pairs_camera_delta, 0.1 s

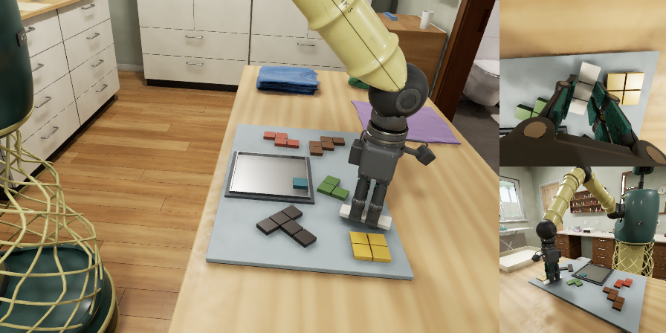R 217 79 707, -5 85 53, -40 47 -79, 29. Camera 1292, 5 -85 -53

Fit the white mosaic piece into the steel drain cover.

position x=-5 y=-21 z=-3 rotation rx=+0.1 ry=-4.6 rz=-2.6 grip=-6
